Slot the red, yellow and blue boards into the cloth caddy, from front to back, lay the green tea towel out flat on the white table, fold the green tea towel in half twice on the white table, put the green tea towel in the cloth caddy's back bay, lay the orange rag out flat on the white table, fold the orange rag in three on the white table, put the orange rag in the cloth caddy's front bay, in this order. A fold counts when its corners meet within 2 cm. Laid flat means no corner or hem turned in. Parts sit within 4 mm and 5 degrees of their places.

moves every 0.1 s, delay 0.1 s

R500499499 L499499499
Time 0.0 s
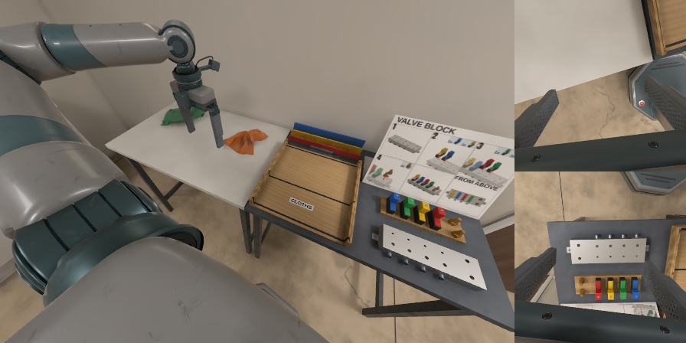C549 R639576274500600500419500558128e660537196 L457592369500600500582500442128e377526339 E536549

B502499504
B506497514
B512494528
L501500500 B519491542
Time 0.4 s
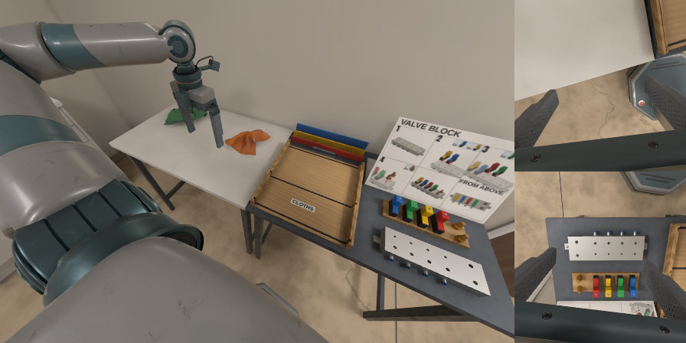C549 R640575274500600500419500558128e659537195 L457592370500600500582500442128e378526340 E536549

B524488553
B528486562
B531485568
B532485572
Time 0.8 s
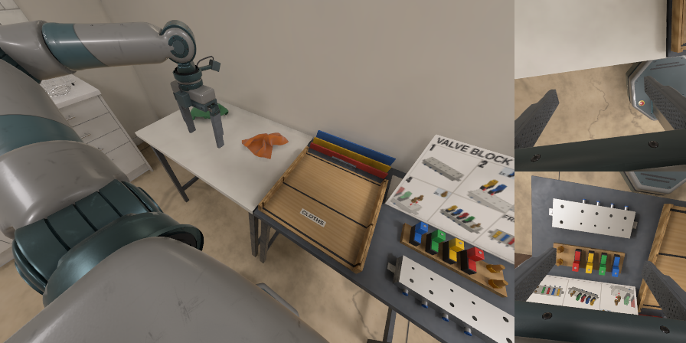C549 R640576274500600500419500558128e657537192 L457592370500600500582500442128e379525341 E536549

B532485573
B532486571
B530487566
B526488559
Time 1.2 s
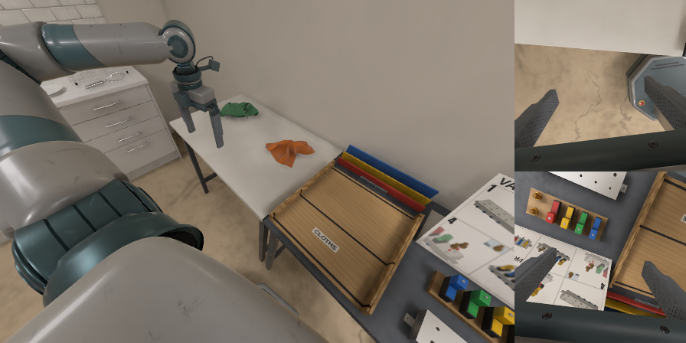C549 R639576274500600500419500558128e657537192 L457592369500600500582500442128e378526341 E536549

B521489549
B515492536
B509495522
hold
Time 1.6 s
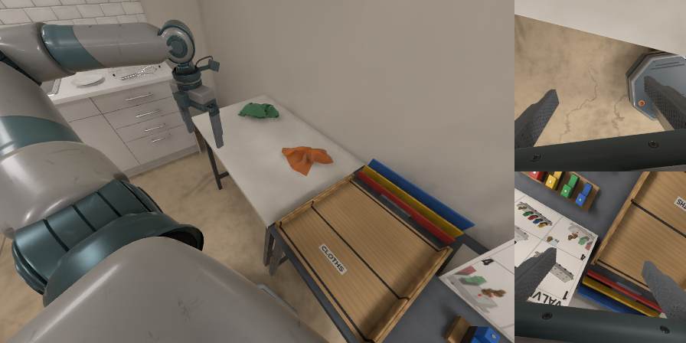C549 R639576274500600499419500558128e658537194 L456592369500600500582500442128e377526339 E536549

hold
hold
hold
hold
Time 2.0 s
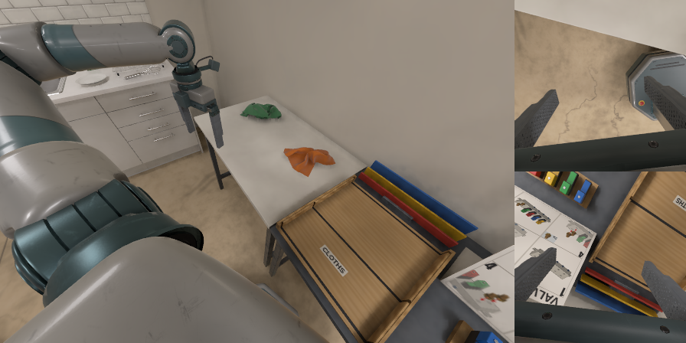C549 R639575274500600500419500558128e660537197 L457592369500600500582500442128e377526339 E536549

E497500
E480501
E451503
E417505
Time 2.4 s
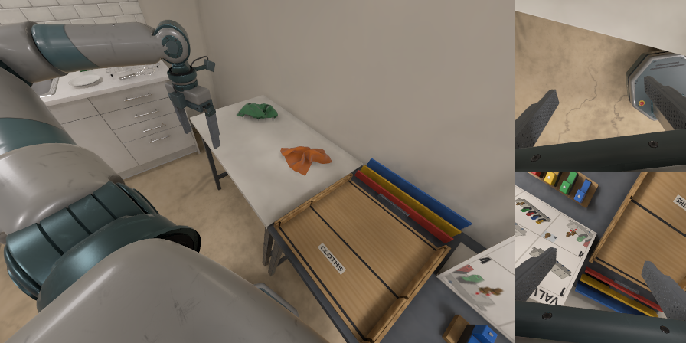C549 R637576280500600500416500554128e661537203 L451592367500600500584500446128e372526333 E533549

E388506
E371507
E369508
E383507
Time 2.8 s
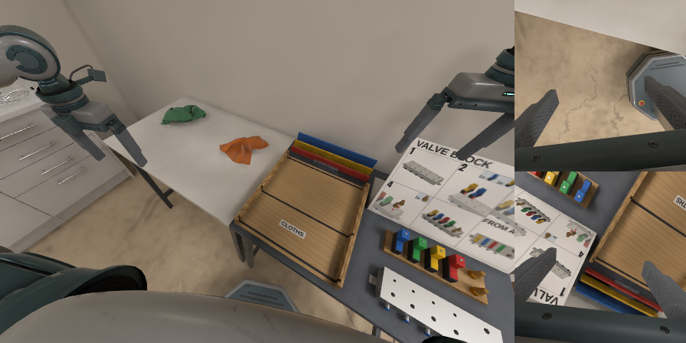C551 R601575337500600500401500510128e657536280 L395592329500600500600500490128e341525263 E506551

E411505
E448503
hold
hold
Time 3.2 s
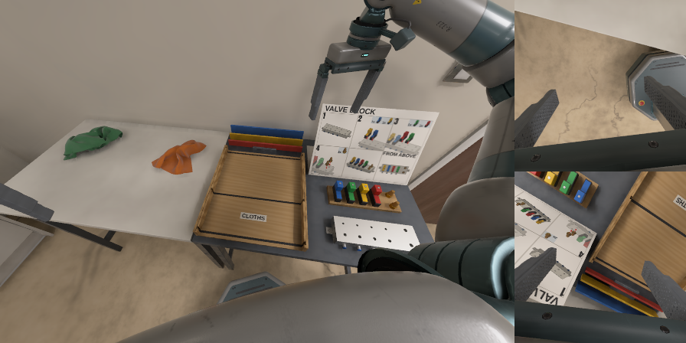C552 R556575366500600500404500473128e629536333 L367591284500600500596500527128e340525203 E485552

hold
hold
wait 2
R498500499500501500460
R495502500500502500460e495495503
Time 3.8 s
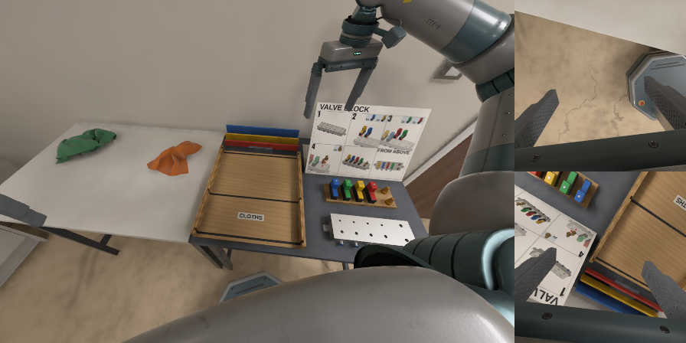C552 R554575367500600500404500472128e628536335 L366591282500600500596500528128e341525201 E484552

R488506502500504500460e492492505
R481511504500506500460
R471517506500509500460
R463523508500511500477
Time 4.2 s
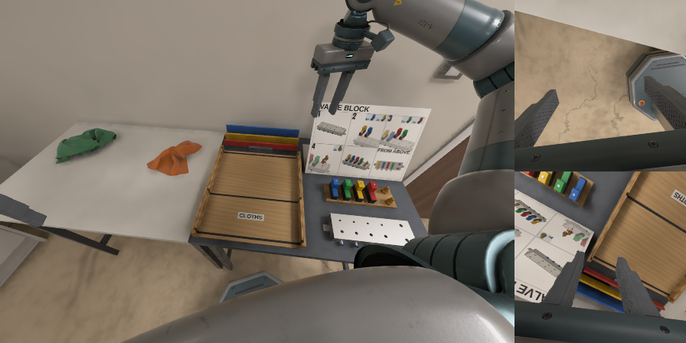C552 R550577368500600500403500476036e626534336 L366591282500600500596500528128e341525201 E484552

R457528509500513500500
R453531508501514500500e465506525
R452532508501514501500
R451532508501514501500
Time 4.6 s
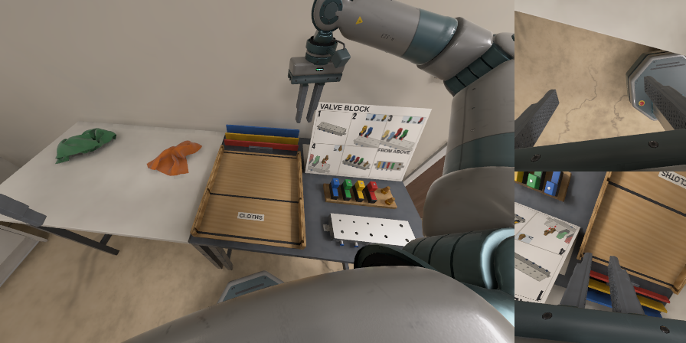C552 R537586370501600499400501490025e616535343 L366591282500600500596500528128e341525201 E484552

R451531509501515501500
R450529510500515501500
R451528510500515501500
R452526510501515501500e455509519
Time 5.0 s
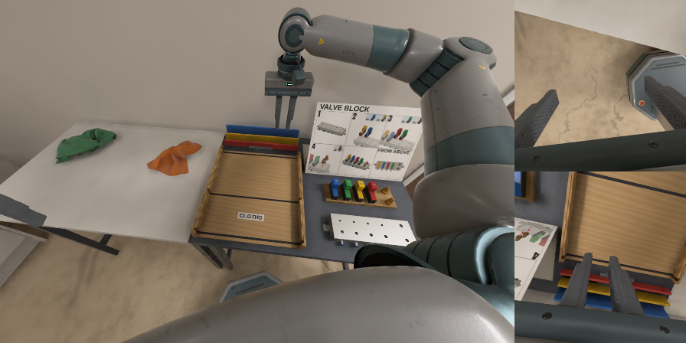C552 R521596374500600499400501507025e604538350 L366591282500600500596500528128e341525201 E484552

R454527508501514500500
R457527507501513500500
R463524506501512501500
R469521506501510501500
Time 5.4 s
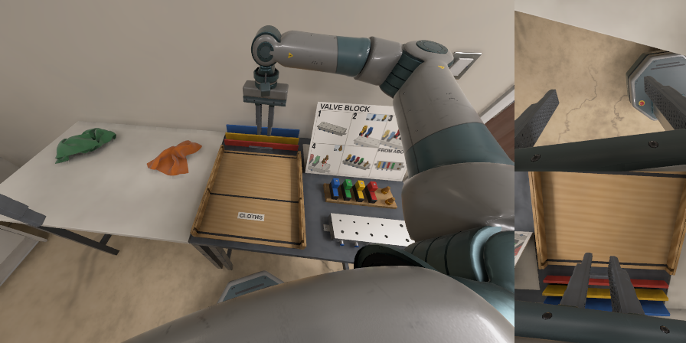C552 R506604376501600500402501522025e590541356 L366591282500600500596500528128e341525201 E484552

R478514505501507501500
R484509503500505501500
hold
R496502500
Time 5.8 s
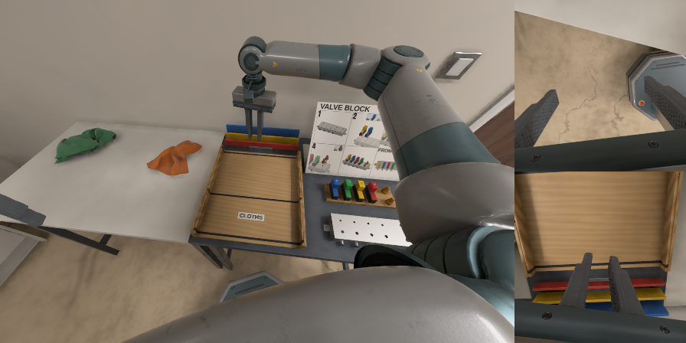C552 R498609378500600500405500530025e582544358 L366591282500600500596500528128e341525201 E484552

R499500500
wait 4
R502498499
hold
hold
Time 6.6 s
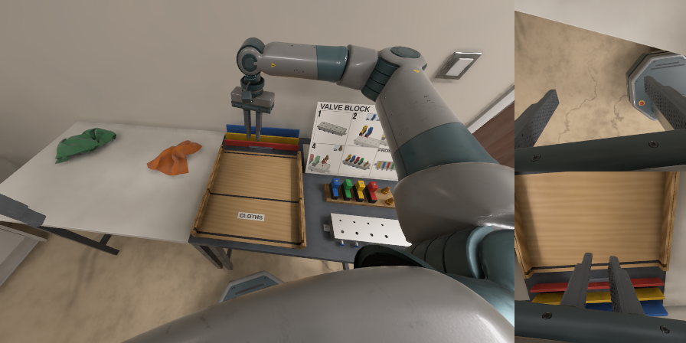C552 R498609378500600500405500531025e581544359 L366591282500600500596500528128e341525201 E484552

R502499499500501500500
R502500501500503500500
R503502504500506500500
R503504507501509500500
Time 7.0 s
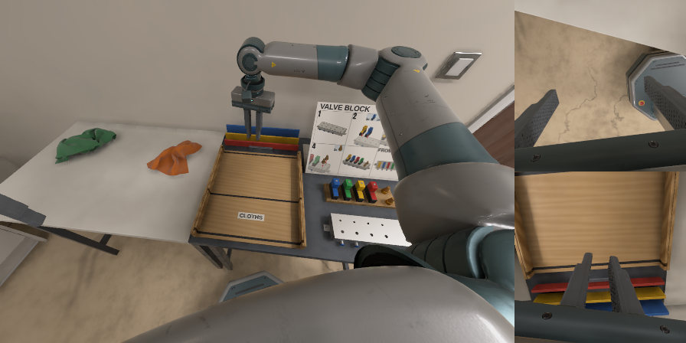C552 R498609378500600500405500532025e581544359 L366591282500600500596500528128e341525201 E484552

R503507510501513500500
R503509513500517500500
R505510515500519500500
R506510516500521500500
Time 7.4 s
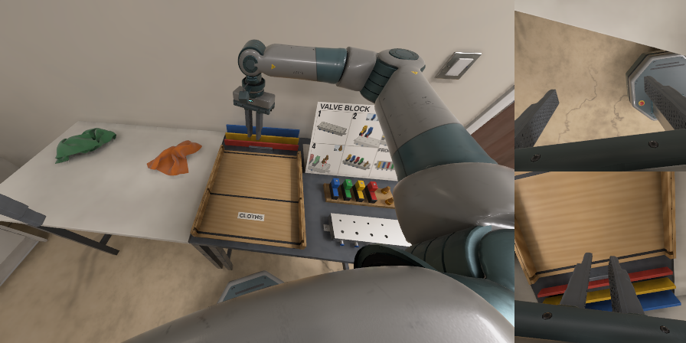C552 R498612382500600500411500546025e581545359 L366591282500600500596500528128e341525201 E484552

R506510516500521500500
R506510517500522500500
R505510517501522500500
R505509517501522500500
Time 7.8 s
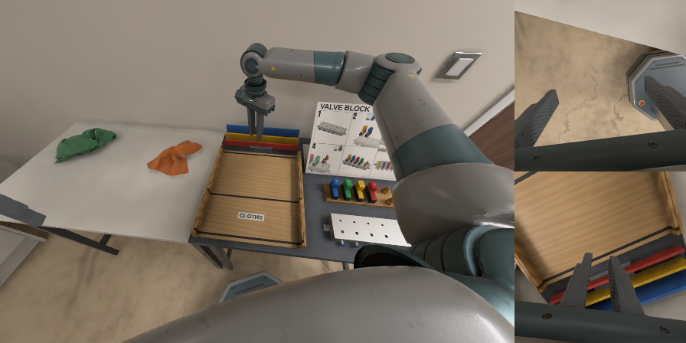C552 R500615387500600499424501565025e580547359 L366591282500600500596500528128e341525201 E484552

R505509517501521500500
R505509517501521500500e495502501
R505509517500521500500
R505510517500522500500
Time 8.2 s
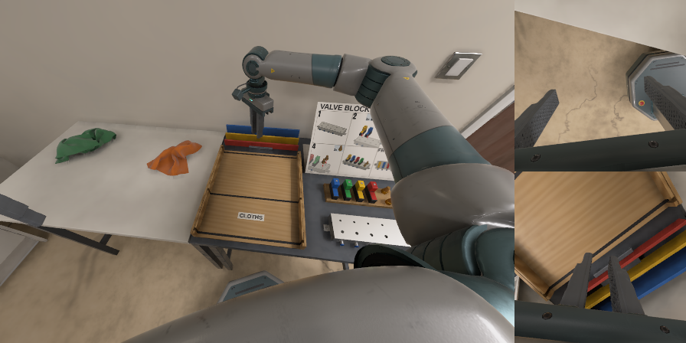C552 R501619393500600500442500581025e579549359 L366591282500600500596500528128e341525201 E484552

R506510517500522501500
R506511517501522501500
R506510517501521500500
R506510518501521500500
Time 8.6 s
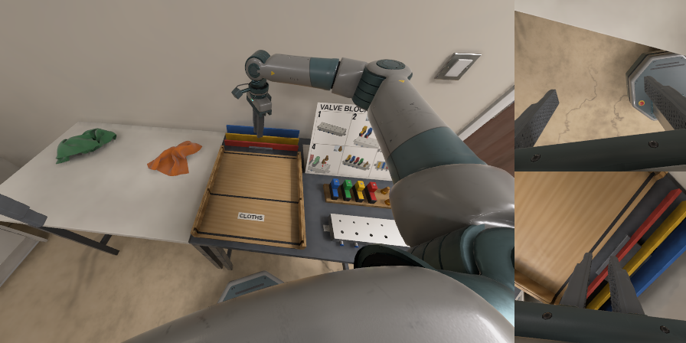C552 R502622399500600500463500593025e578551359 L366592282500600500596500528128e341525201 E484552

R505510518500521500500
R505510517500522500500
R505510517501521500500
R505510517501520500500
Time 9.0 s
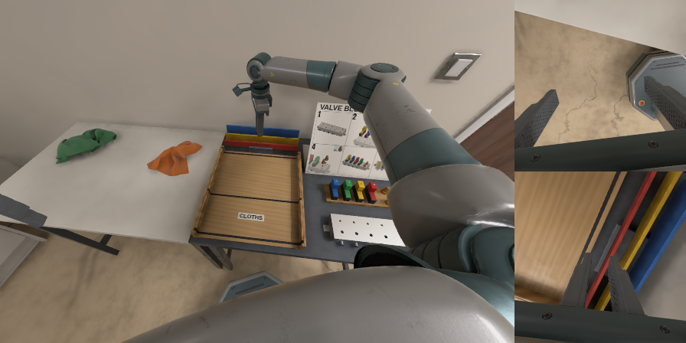C552 R503626404500600499486501599025e576553359 L366592282500600500596500528128e341525201 E484552

R505508515501518500500
R504506512501515500500
R503504509500511500500
R503503505500508500500
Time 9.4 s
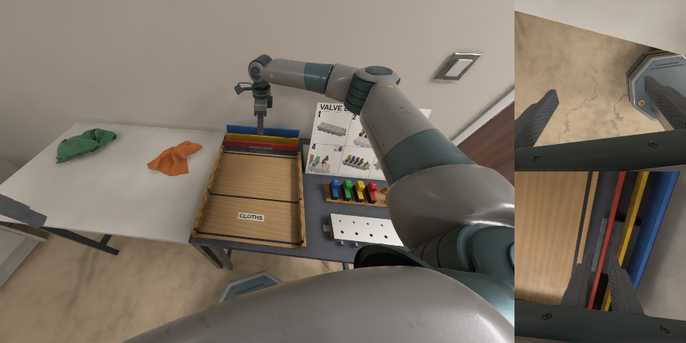C552 R504629409500600500505500600025e574555360 L366592282500600500596500528128e341525201 E484552

R502501502
hold
hold
hold
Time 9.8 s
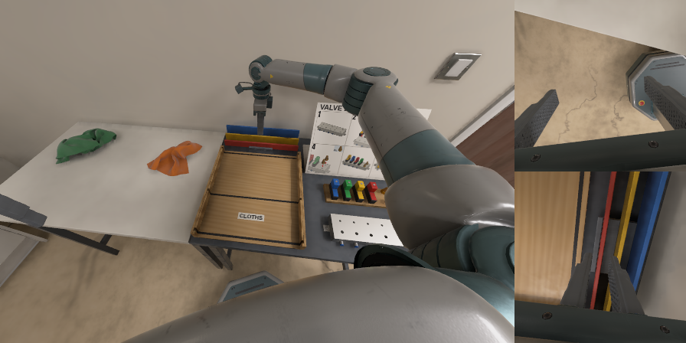C552 R505629410500600500510500599025e573555360 L366592282500600500596500528128e341525201 E484552

R502501499501500500494
R502503499
R503508499
R503512500
R503518500
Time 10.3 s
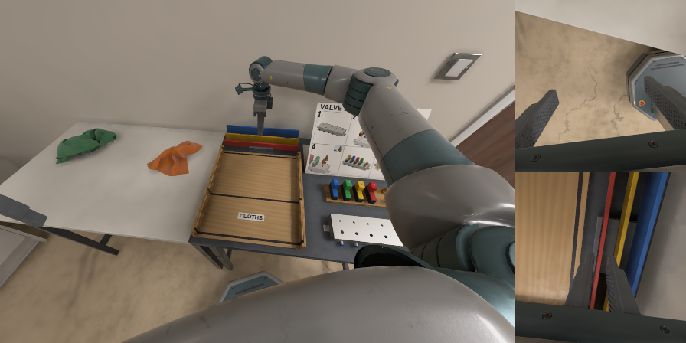C552 R505630410500600500510500599019e574556360 L366592282500600500596500528128e341525201 E484552

R502523500500500501500
R502528499
R502531499
R502532499
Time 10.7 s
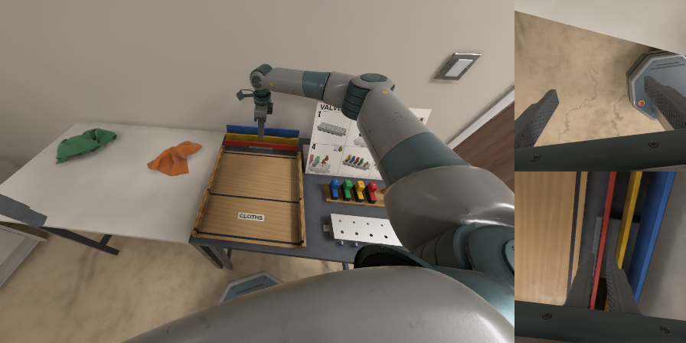C552 R505637411500600500510500599019e573559359 L366592282500600500596500528128e341525201 E484552

R502531499
R502526499
R503521500
R503514500
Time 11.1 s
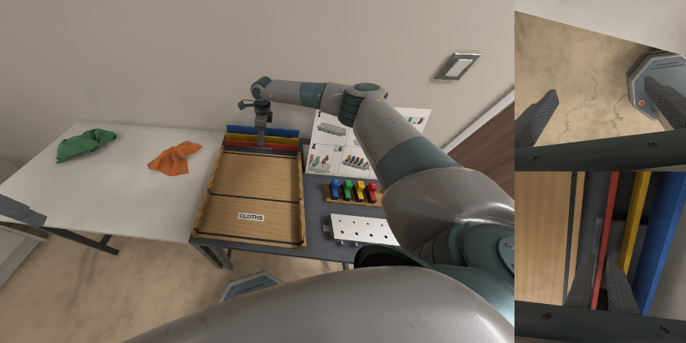C552 R506647410500600500510500599019e573565359 L366592282500600500596500528128e341525201 E484552

R502510500
hold
hold
hold
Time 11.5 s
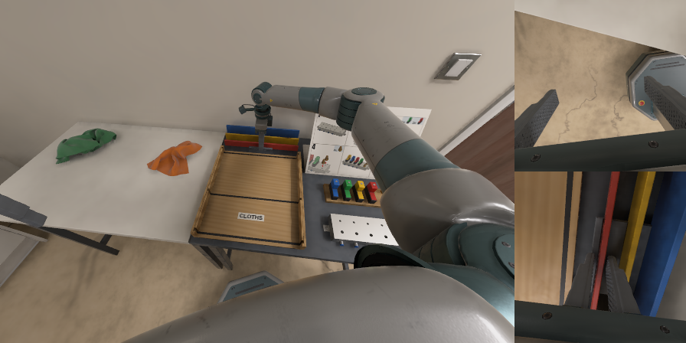C552 R506651411500600500510500599019e572567359 L366592282500600500596500528128e341525201 E484552

hold
R501499499500500500481
hold
hold
hold
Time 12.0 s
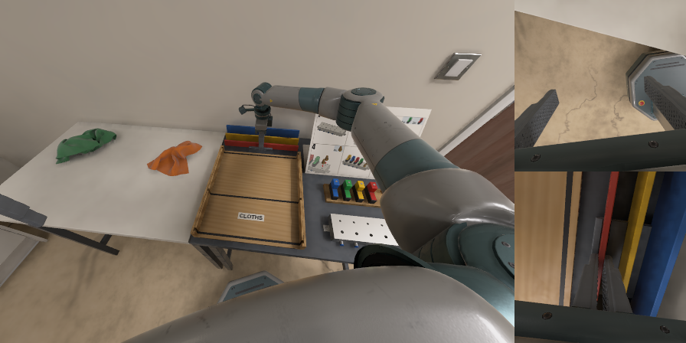C552 R506652411500600500510500599007e572567359 L366592282500600500596500528128e341525201 E484552

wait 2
R501496499
R501492498
R501485498
R501478498
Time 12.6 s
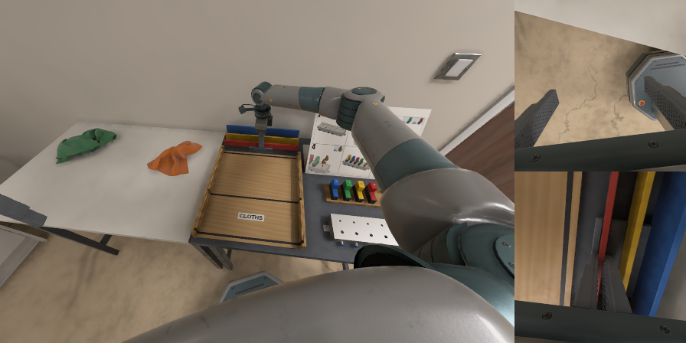C552 R506650411500600500510500599007e572567359 L366592282500600500596500528128e341525200 E484552

R500470497
R500464495
R499463484
R496467471
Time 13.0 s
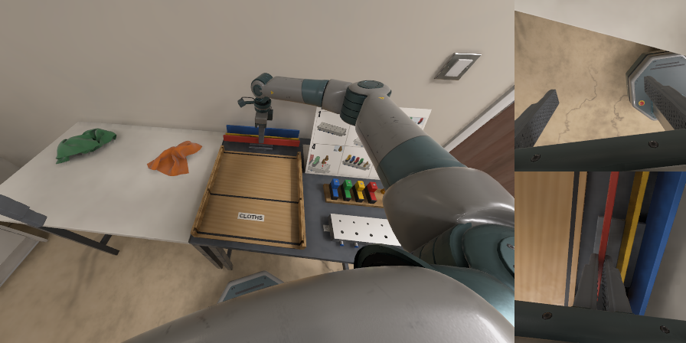C552 R506641410500600501510499599007e574563359 L366592282500600500596500528128e341525200 E484552

R496478456
R496487447e519492497
R496494440
R495496437
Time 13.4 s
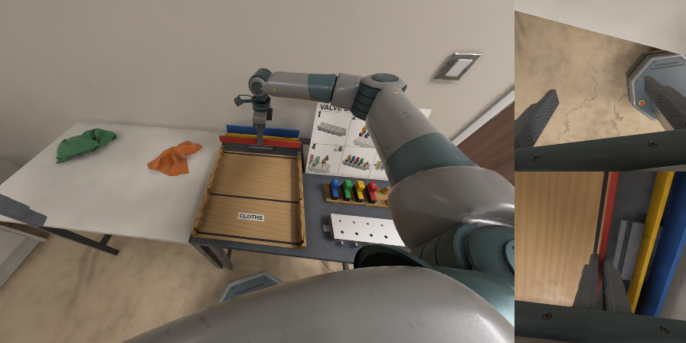C552 R504635397500600501510499599007e580558358 L366592282500600500596500528128e341525201 E484552

R494497435
R494498434
R493499434
R493500436
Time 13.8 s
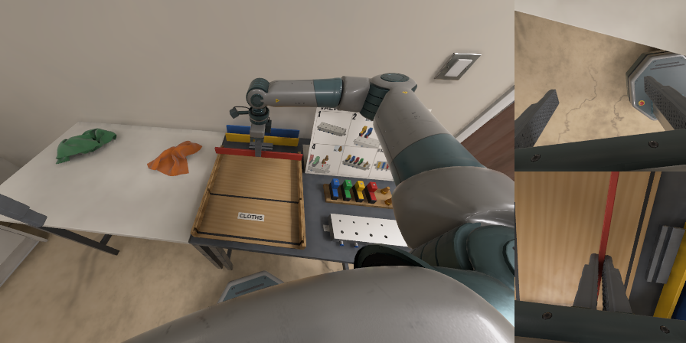C552 R502634377500600501510499599007e585558357 L366592282500600500596500528128e341525201 E484552

R493500438e497501501
R493501439
R494501439
R494500439
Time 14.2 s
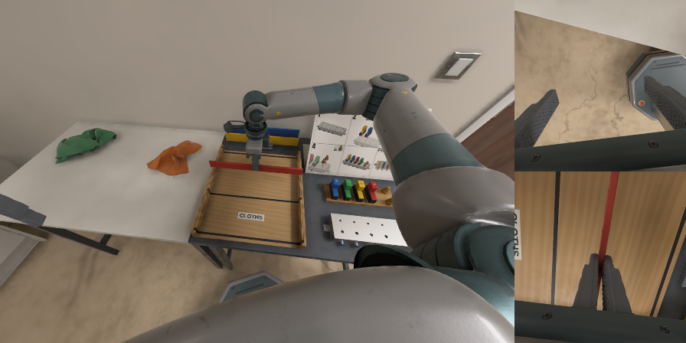C552 R500633357500600501510499599007e585557357 L366591282500600500596500528128e341525201 E484552

R494500438
R494500438
R494499437
R495498437
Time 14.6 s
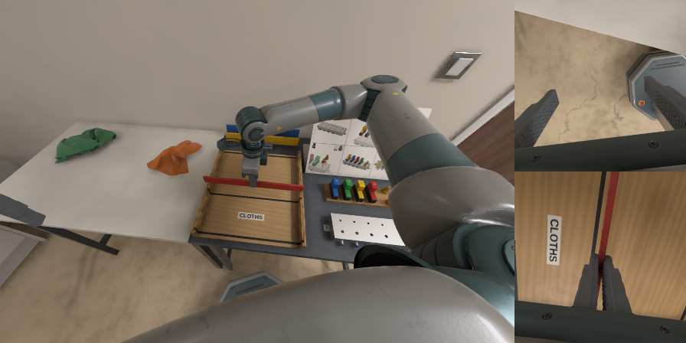C552 R497634338500600501510499599007e581559358 L366591282500600500596500528128e341525201 E484552

R496498438e470506504
R497499439
R497500439
R497502439
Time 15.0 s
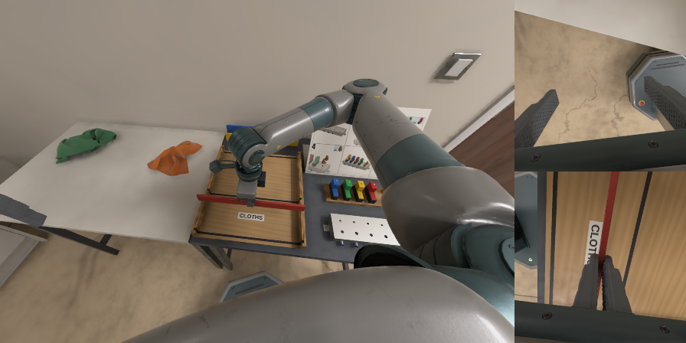C552 R496634319500600501510499599007e571562360 L366591282500600500596500528128e341525201 E484552

R496503443e454513500
R496504451
R497509464
R498515476
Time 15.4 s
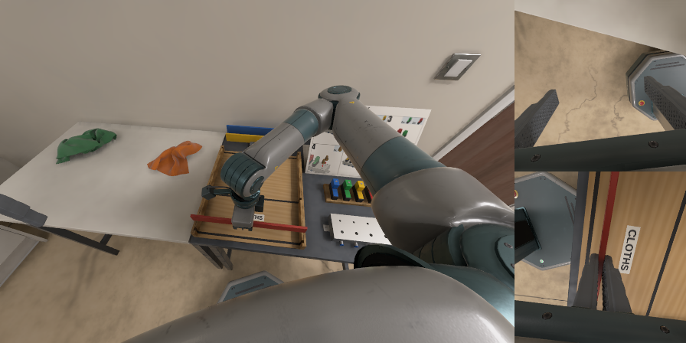C552 R494635302500600501510499599007e557566360 L367592282500600500596500528128e341525201 E484552

R500516487
R501514494
R501509497
hold
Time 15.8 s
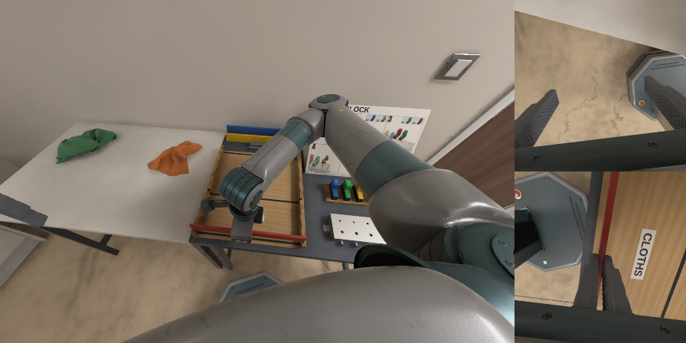C552 R494640297500600500510500599007e552572359 L367592282500600500596500528128e341525201 E484552

R501501499
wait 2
R501500500
R501500501
R501501501
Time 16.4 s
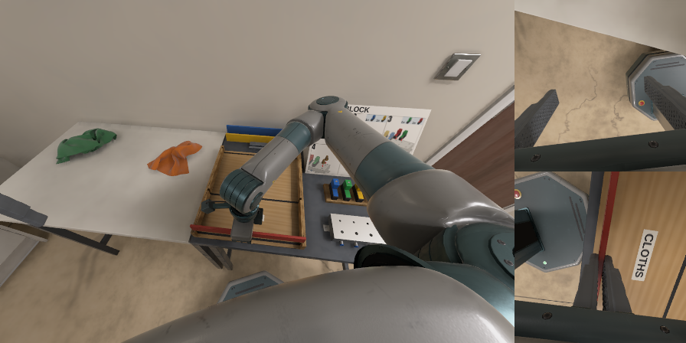C552 R494641297500600500510500599007e552573358 L367592282500600500596500528128e341525201 E484552

R502502501
R502503501
R502504501
R501504500
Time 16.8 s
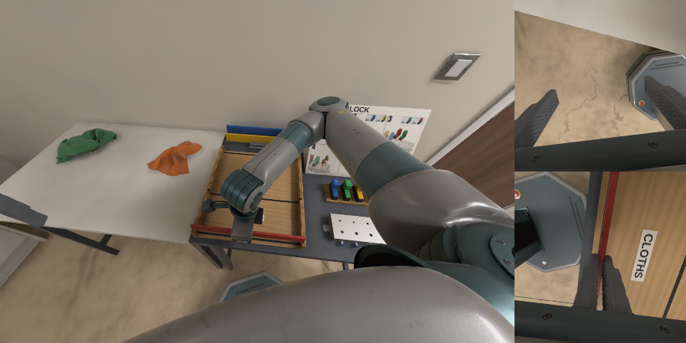C552 R494642298500600500510500599007e553573358 L367592282500600500596500528128e341525201 E484552

R501505500
R501505500
R501504500
R501503500
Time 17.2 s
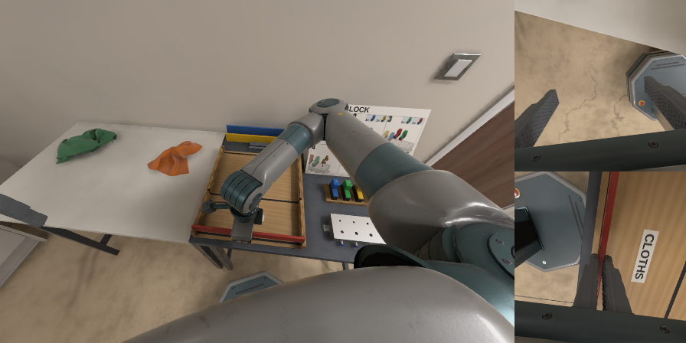C552 R494644298500600500510500599007e553575358 L367592282500600500596500528128e341525201 E484552

hold
hold
R501500500
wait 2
R501500500
hold
R501502500
R501503500
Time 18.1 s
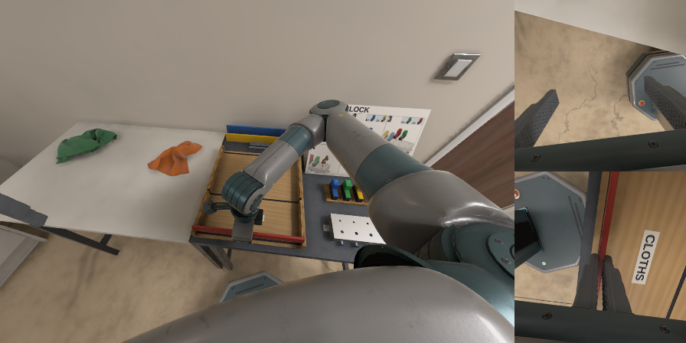C552 R494645298500600500510500599007e554576358 L367592282500600500596500528128e341525201 E484552

R501505500
R501506500
R500507500
R500508500
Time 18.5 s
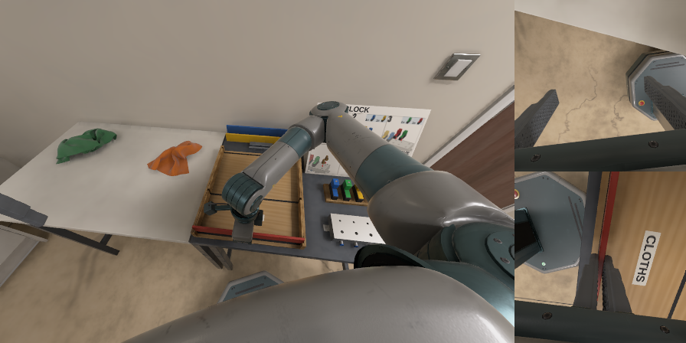C552 R494646298500600500510500599007e554577358 L367592282500600500596500528128e341525201 E484552

R501509500
R501509500
R501508500
R501507500e500502500
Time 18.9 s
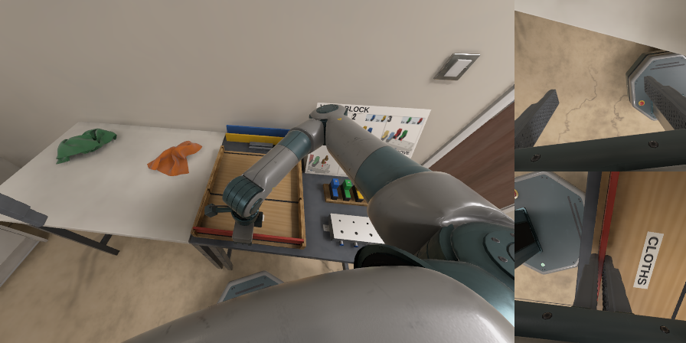C552 R494649298500600500510500599007e555579357 L366592282500600500596500528128e341525201 E484552

R501507500
R501507500
hold
R501503500
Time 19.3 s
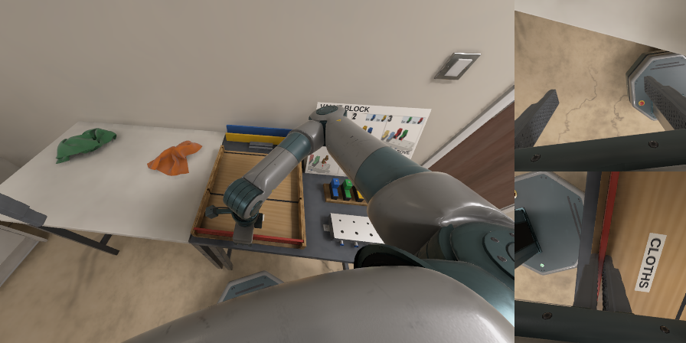C552 R494651298500600500510500599007e555579357 L366591282500600500596500528128e341525201 E484552

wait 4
R502501500
R502500500
R502499500
R502498500
hold
R502497501
hold
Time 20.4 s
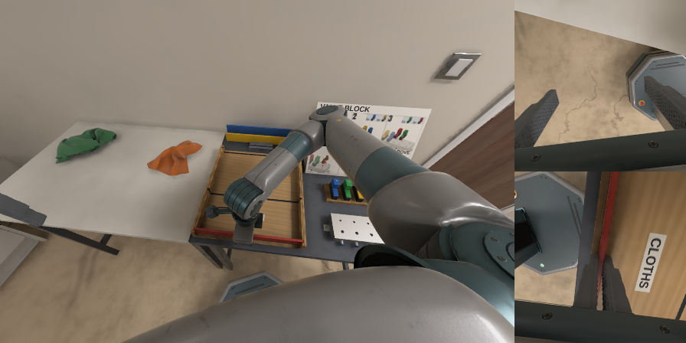C552 R494651298500600500510500599007e555579357 L367591282500600500596500528128e341525201 E484552

hold
hold
R501498501501500500509
hold
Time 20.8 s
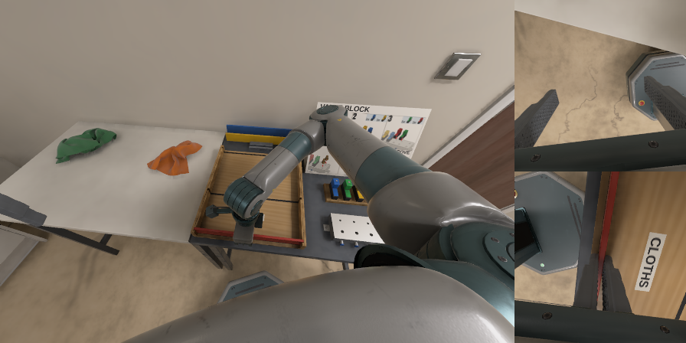C552 R494650298500600500510500599007e555579357 L367591282500600500596500528128e341525201 E484552

hold
R501497500
hold
R501496500500500500509
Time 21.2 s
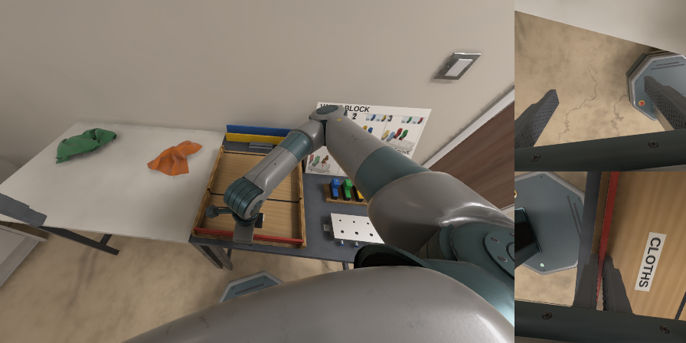C552 R494650298500600500510500599008e555579357 L367591282500600500596500528128e341525201 E484552

R501495500
R501494500
R501494500
R501495500
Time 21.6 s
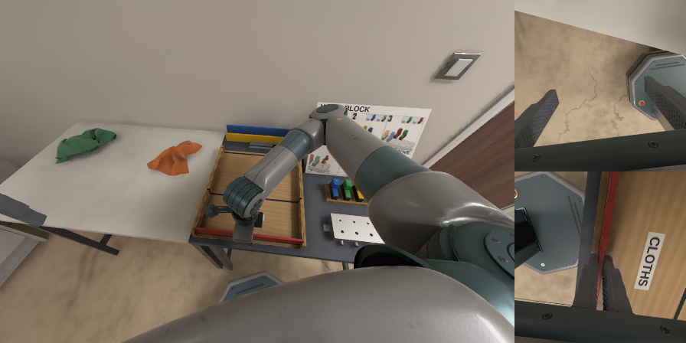C552 R494649298500600500511500599008e554578357 L367591282500600500596500528128e341525201 E484552

R501496500
R501496500
hold
hold
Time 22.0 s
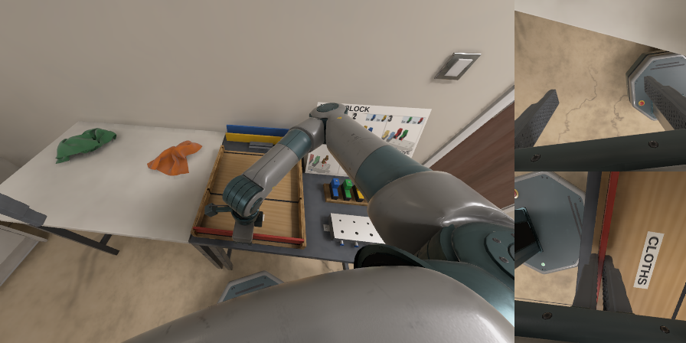C552 R494648298500600500510500599008e554577358 L367591282500600500596500528128e341525201 E484552

hold
hold
R501499500501500500490
hold
R501498500
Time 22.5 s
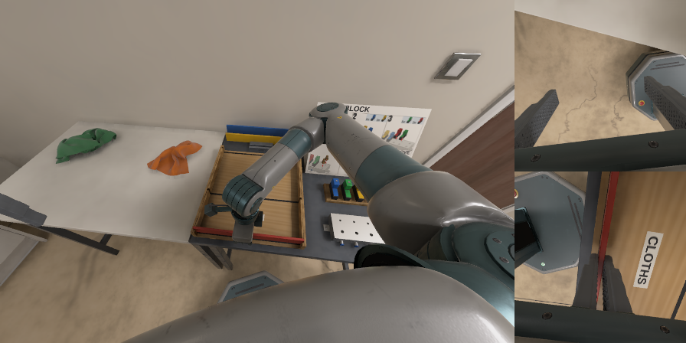C552 R494648298500600500510500599008e554577358 L367591282500600500596500528128e341525201 E484552

R501497500
R501495500
R501492500
R501489500
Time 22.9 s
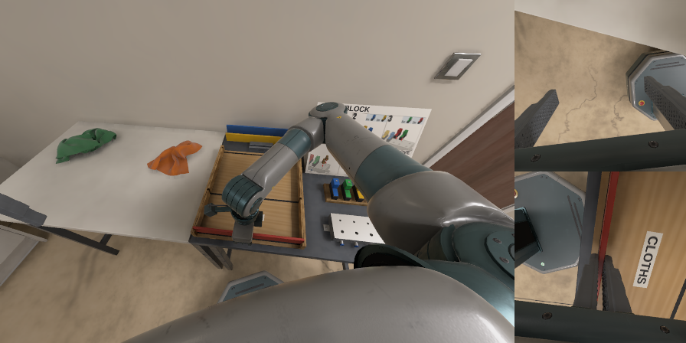C552 R494647298500600500510500599007e554577358 L367591282500600500596500528128e341525201 E484552

R501487501
R501487501
R501488501
R501490501
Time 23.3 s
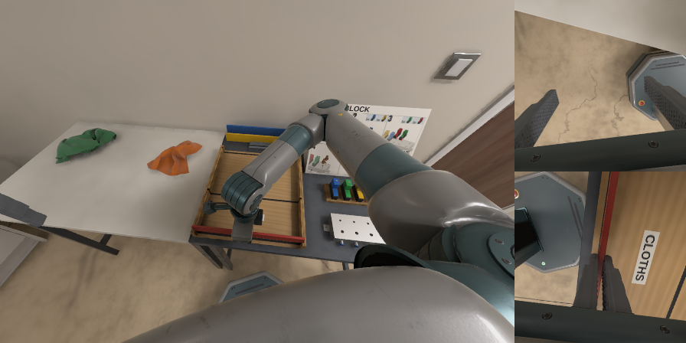C552 R494644298500600500510500599007e553575358 L367591282500600500596500528128e341525201 E484552

hold
R502496500500501501500
hold
hold
